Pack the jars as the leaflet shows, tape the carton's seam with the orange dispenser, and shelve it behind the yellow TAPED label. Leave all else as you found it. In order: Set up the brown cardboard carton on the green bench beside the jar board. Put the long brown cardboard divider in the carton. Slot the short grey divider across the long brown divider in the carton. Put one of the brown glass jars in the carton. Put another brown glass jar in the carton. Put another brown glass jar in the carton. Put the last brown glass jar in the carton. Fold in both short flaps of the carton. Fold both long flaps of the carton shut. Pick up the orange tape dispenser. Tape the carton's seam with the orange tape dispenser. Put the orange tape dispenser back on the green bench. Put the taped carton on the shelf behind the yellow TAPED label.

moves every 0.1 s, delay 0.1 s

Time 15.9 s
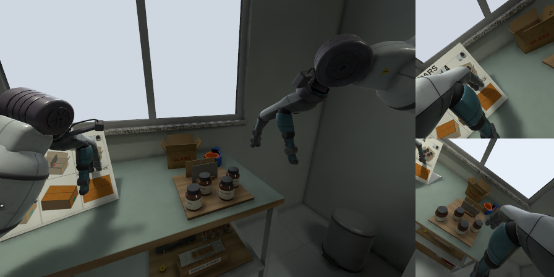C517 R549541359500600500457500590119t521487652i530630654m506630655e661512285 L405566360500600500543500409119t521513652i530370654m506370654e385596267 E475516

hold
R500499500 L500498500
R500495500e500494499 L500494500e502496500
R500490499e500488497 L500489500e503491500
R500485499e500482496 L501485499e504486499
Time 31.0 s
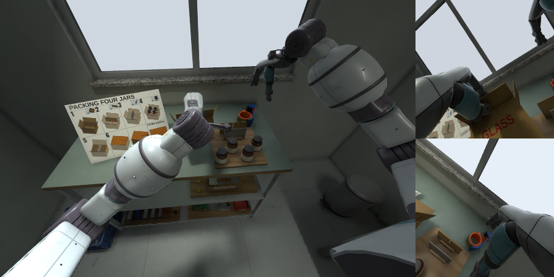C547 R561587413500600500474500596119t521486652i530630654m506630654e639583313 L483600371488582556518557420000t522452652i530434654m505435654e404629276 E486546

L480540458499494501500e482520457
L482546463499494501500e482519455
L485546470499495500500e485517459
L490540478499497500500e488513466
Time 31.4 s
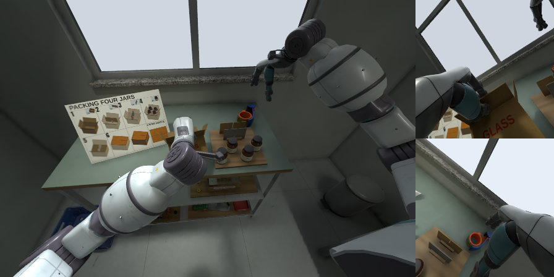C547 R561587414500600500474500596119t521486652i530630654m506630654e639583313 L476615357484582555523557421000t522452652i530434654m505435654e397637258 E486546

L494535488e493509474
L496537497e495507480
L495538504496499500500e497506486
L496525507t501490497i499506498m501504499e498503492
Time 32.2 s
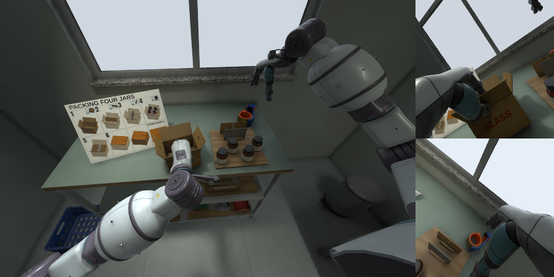C546 R561587414500600500474500596119t521486652i530630654m506630654e638583313 L474630352483583554525556421001t522454652i530432654m505432654e394640249 E486546

Lt500502500i500498500m500497500
Lt500504500i501496500m500496500
Lt500508500i500491500m500491500
Lt500511501i500488501m500488501
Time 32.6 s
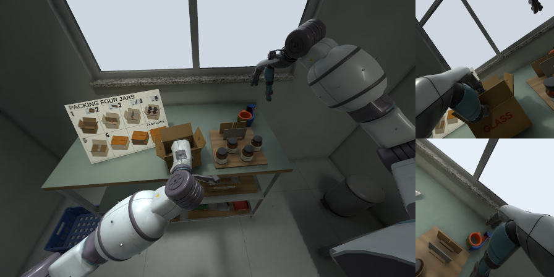C547 R561587413500600500474500596119t521486652i530630654m506630654e639583313 L474630352483583553525556421008t522457652i531429654m505428654e395640248 E486546

Lt500510501m501490500
Lt500507501i499494500
hold
Lt500501500
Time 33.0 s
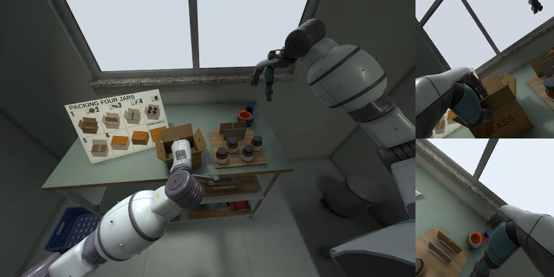C547 R561587413500600500474500596119t521486652i530630654m506630654e639583313 L474630352483583553525556421030t522468653i530418654m506417654e394640248 E486546

Lt500499500
L501497499
L503489493
L505480487
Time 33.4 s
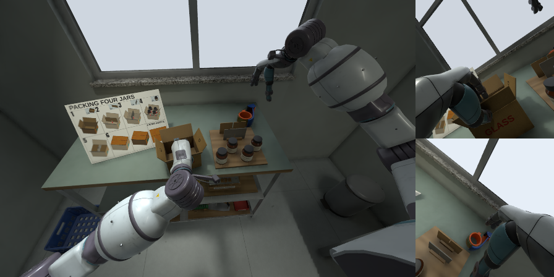C547 R561587413500600500474500596119t521486652i530630654m506630654e639583313 L474629351483583553525556421030t522468653i530417654m506417654e395640249 E486546

L505476483e506500508
L504478484e505499509
L503487491
hold
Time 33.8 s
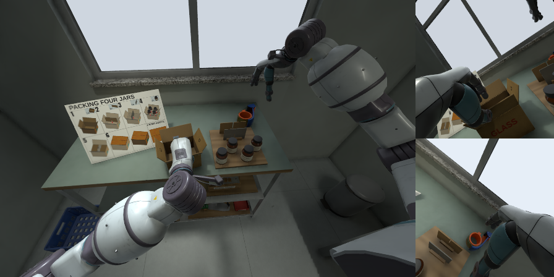C547 R561587413500600500474500596119t521486652i530630654m506630654e638583313 L476620345483583554525556421030t522467653i530417654m506417654e397640251 E486546

hold
hold
hold
hold
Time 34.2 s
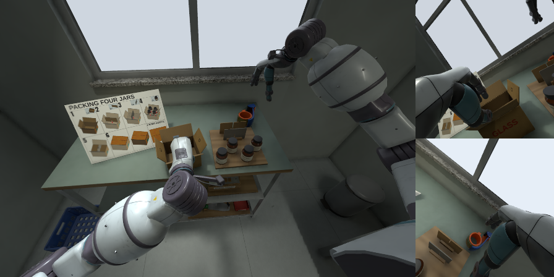C547 R561587413500600500474500596119t521486652i530630654m506630654e639583313 L477620345483583553525556421030t522467653i530417654m506417654e397640251 E486546

L500499499
L500499498
L500499498
hold
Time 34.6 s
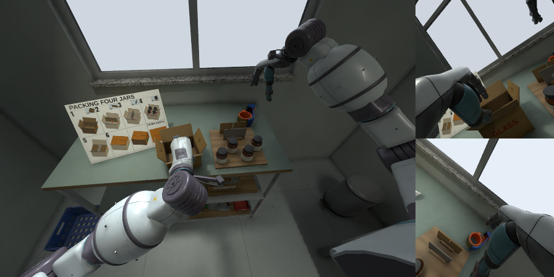C547 R561587413500600500474500596119t521486652i530630654m506630654e639583313 L477619344483583553525556421030t522467653i530417654m506417654e397640251 E486546

hold
R494519504499502506500t500501500i500499500m500499500
R489538508498504511500t500504501i500496501m500496500
R486551509497505514500t500507501i500493501m500492500
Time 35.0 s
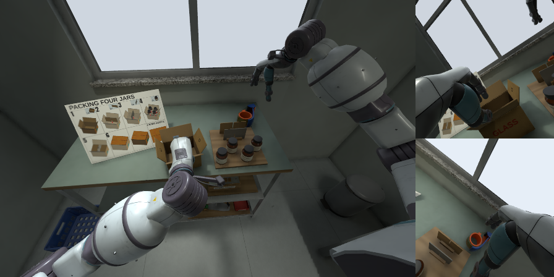C547 R558595415492600498476500597119t521488652i530628654m506629654e638587311 L477619344483583553525556421030t522467653i530417654m506417654e397640252 E486546

R485549509498505515500t500509501i500491501m500490500e495529487
R484548508498505515500t500510500i500490500m500489500e493531487
R484547507498505514500t500511500i500490500m500489500e491530488
R484547508498505514500t500511500i500490500m500489500e489529488
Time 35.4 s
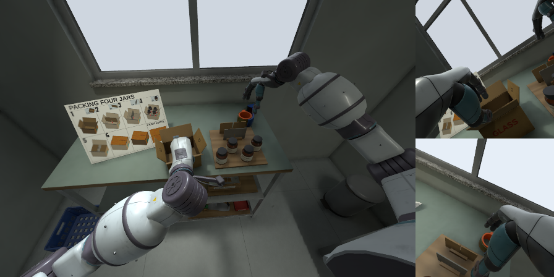C547 R552612418474596496483499598099t522498653i530617655m506618654e635599306 L477619344483583553525556421030t522467653i530417654m506417654e397640251 E486546

R485545509498505513500t500511500i500489500m500489500e488528489
R490530506499503509500t500511500i500489500m500489500
R496513502t500512500i500489500m500489500
Rt500511500i500490500m500489500
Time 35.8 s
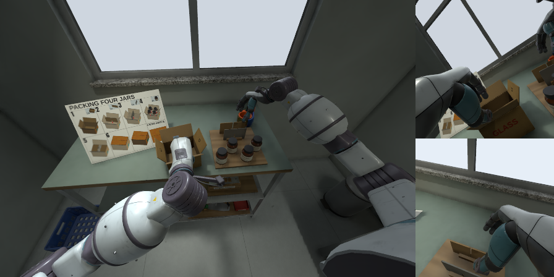C547 R546627421459591495488500599068t522513653i530602655m506603654e632606303 L476619344483583553525556421030t522467653i530417654m506417654e397640251 E486546

Rt500510500i500489500m500489500
Rt500509500i500489500m500488500
Rt500509500i500489500m500488500
R500499500t500509500i500494500m500495500
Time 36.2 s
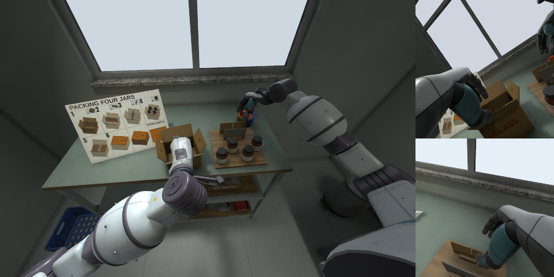C547 R546627421459591495488500599043t522525653i530589655m506588655e632607303 L477620344483583553525556421030t522467653i530417654m506417654e397640251 E486546

R500498499t500508500i500494500m500495500
Rt500504499i500494499m500497499
Rt500499500i500498500m500499500
Rt500501500m500499500
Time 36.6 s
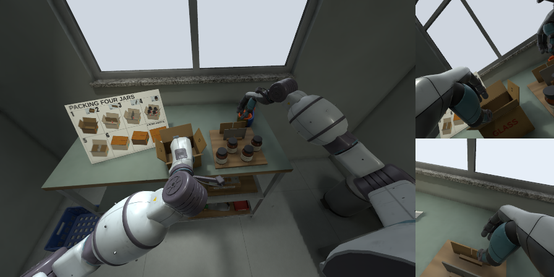C547 R546626420459591495488500599030t522532653i530582654m506584654e632606303 L476620344483583553525556421030t522467653i530417654m506417654e397640251 E486546

Rt500506499i500496499m500498500
R499506500t500501500i500499500m500498500
R499519500i500499500m499500500
R499531500t500502500i500498500m500499500
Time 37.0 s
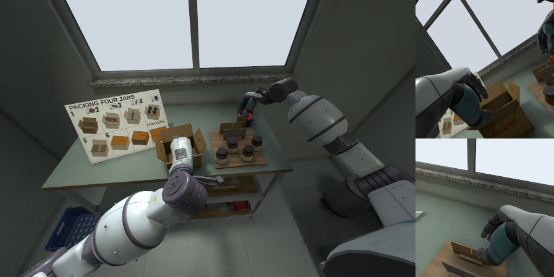C547 R546630421460591495488500599028t522533653i530581654m506582654e632607303 L477620344483583553525556421030t522467653i530417654m506417654e397640252 E486546

R500534500t500501500i500499500
R500530500t500504500i500497500m500496500
R500523500t500503500e496510495
R499514500t500502500m500499500
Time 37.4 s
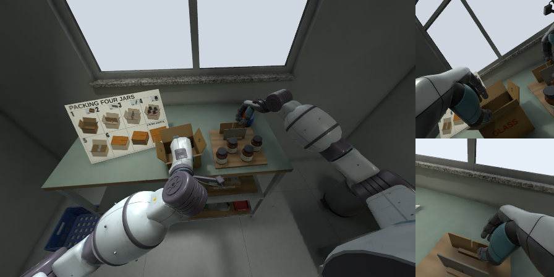C547 R546641420459591495488500599024t522535653i530579654m506580654e631611300 L476620344483583553525556421030t522467653i530417654m506417654e397640251 E486546

R499507499t500499500m501500500
Rt500501500i500497500m500497500
Rt500503500i500495500m500495500
hold
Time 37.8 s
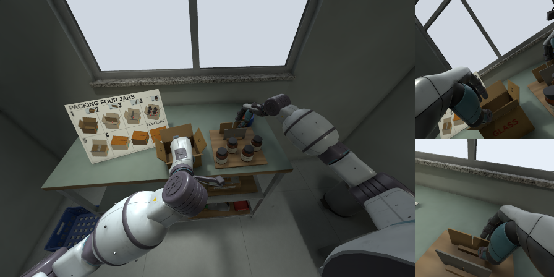C547 R545644420459591495488500599020t522536653i530577655m506578654e631612299 L477619344483583553525556421030t522467653i530417654m506417654e397640251 E486546

Rt500503500i500495500m500495500
R500500500500499500500t499503500i500495500m500495500
Ri500495500m500495500
Rt500503500i500495500m500495500
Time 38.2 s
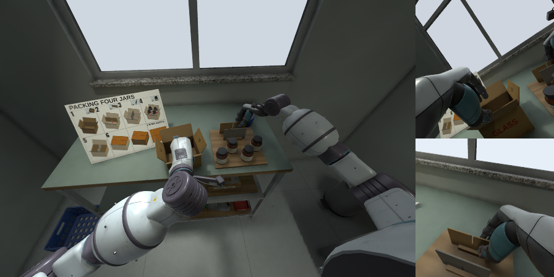C547 R545644420459591495487500599009t521541653i530570655m506571654e631612300 L477619344483583553525556421030t522467653i530417654m506417654e397640251 E486546

Rt500503500i500495500m500495500
Rt500503500i500496500m500495500
Rt500503501
Rt500504501
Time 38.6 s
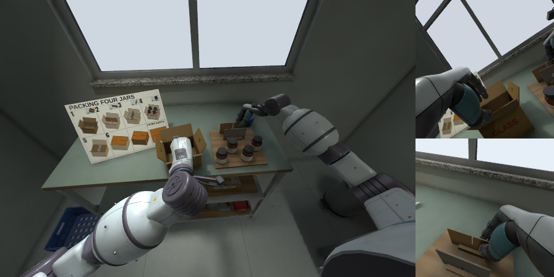C547 R545644420459591495487500599001t521543653i530565655m506566655e631612300 L477619344483583553525556421030t522467653i530417654m506417654e397640251 E486546

Rt500502499i500497499
Rt501506498i500494498m500498499
Rt501510496i500491497m500496498
hold
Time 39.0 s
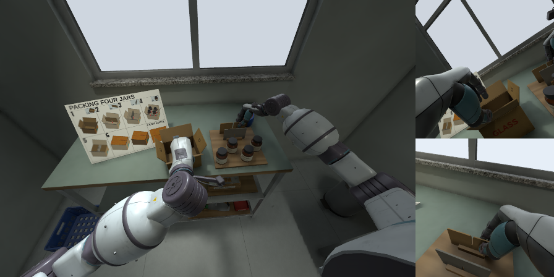C547 R545644420459591495487500599000t522545653i530563655m506565654e631612300 L477619344483583553525556421030t522467653i530417654m506417654e397640251 E486546

Rt501512496i499492497m500496498
Ri499492497
hold
R500495500
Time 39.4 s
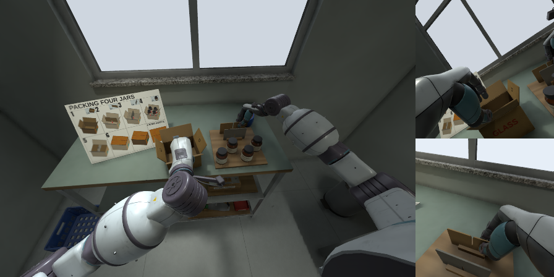C547 R545644420459591495487500599000t521545653i529563655m505564654e631612300 L477619344483583553525556421030t522467653i530417654m506417654e397640251 E486546

R500483500
R501468500
R501452499e504485510
R498442497e503483513
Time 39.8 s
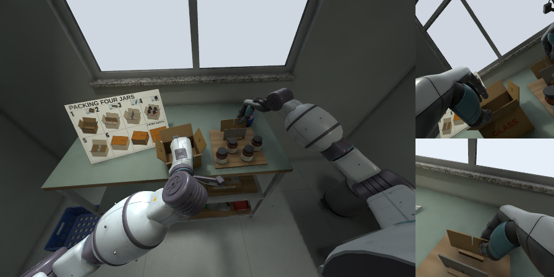C547 R546631420459591495487499599000t521545653i529563655m505564654e632608302 L477619344483583553525556421030t522467653i530417654m506417654e397640251 E486546

R492439494499499500500e501481516
R485441491499498500500e498482518
R479442488500497500500e495484519
R475446485500496500500e492485519 L496496505498500498500
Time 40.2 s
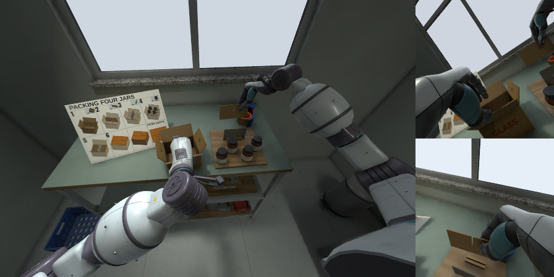C547 R539604415460591494484499599000t521545653i529563655m505564654e632600308 L477619344483583553525556421030t522467653i530417654m506417654e397640251 E486546

R473449483500496500500e490486520 L487486515491500493500
R470454481499496500500e488488520 L479477524486501488500
R466464478499496500500e485492519 L475474528483501485500
R461471476499496500500e482496518 L475472528483501485500
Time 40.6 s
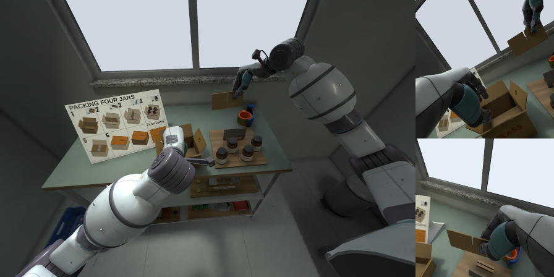C547 R528587408460591492480500598000t521545653i529563655m505564654e627596317 L470612352497592538531537413030t522467653i530417654m506417654e397636259 E486546

R456480473500496500500e480500517 L476472528484501485500
R454489470500496500500e478503516 L477473528484501486500
R452496468499496500500e477507514 L477474528484502486500
R452500469499496500500e475508512 L481477524487502488500
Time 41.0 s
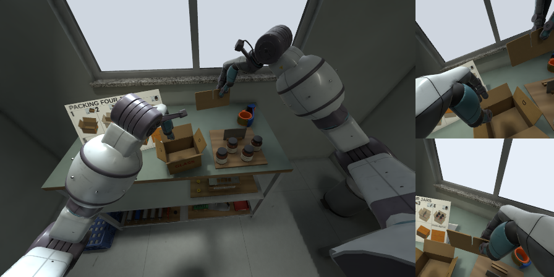C547 R506582393461591490474500597000t521545653i529563655m505564654e618597323 L459600364520597513534505406030t522467653i530417654m506417654e399629271 E486546

R452508469500496500500e475511510 L489488513493500493500
R454515470500496500500e476515507
R457526471499496501500e478520502 L501501499500500500500
R460532473500497501500e480522497
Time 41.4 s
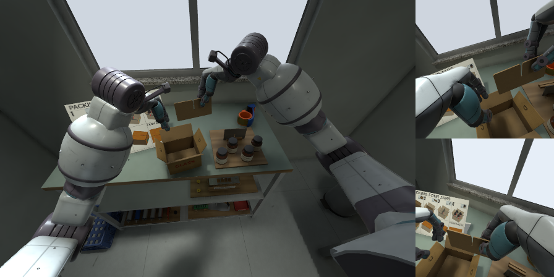C547 R488589381461591487469500595000t521545653i529563655m505564654e608603326 L458598366524597509534500406030t522467653i530417654m506417654e400627275 E486546

R465538477500497500500e484523492
R473542481500497500500e489524488
R483544487e497523484 L499500500
R491540492e501520484
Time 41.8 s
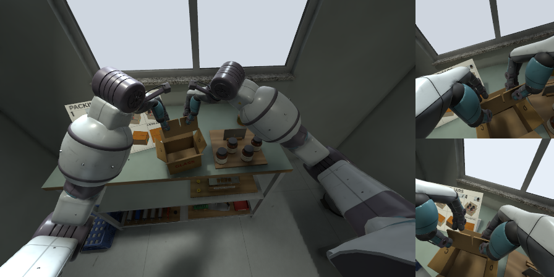C547 R478605374462592486466500594000t521545653i529563655m505564654e603613321 L458598366524597509534500406030t522467653i530417654m506417654e400627275 E486546

R497522497
hold
hold
hold
hold
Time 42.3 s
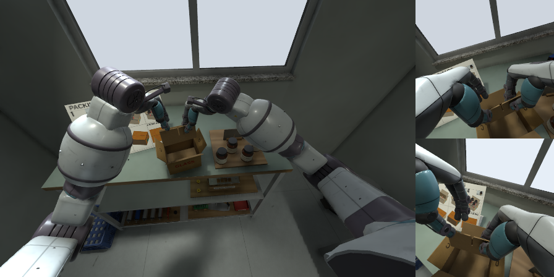C547 R477611373462591486466500594000t521545653i529563655m505564654e603615319 L458598366524597509534500406030t522467653i530417654m506417654e400627275 E486546

R498511501500501502500 L498511499502499501500
R496521501500502503500 L497522498504498501500
R497526500 L497527498503498501500
R498520500 L499523499
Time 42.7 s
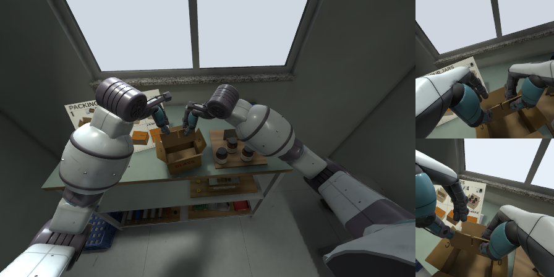C547 R476617373459590487467499595000t521545653i529563655m505564654e604619316 L457605365523597513536504407030t522467653i530417654m506417654e398631269 E486546

R500521500 L500522500
R501523500 L500524500
R501525500e502511488 L499523500
R500527500 L499525500t500498500m500501500
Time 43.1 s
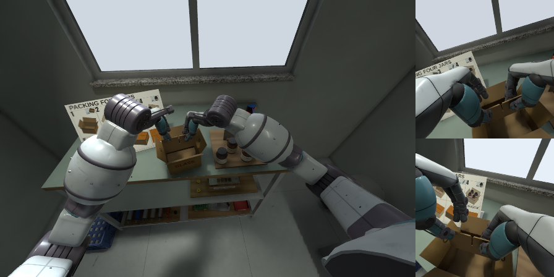C547 R476628373459590487467499595000t521545653i529563655m505564654e605622312 L457616365522597513536504407030t522467653i530417654m506417654e398635262 E486546

R500530499 L499529500m500501500
R501530499 L498533500t500494499i500503500
R501525500 L499535500t499498500i500502500m500502500e496509478
R500517500 L500534500i501500500m500501500
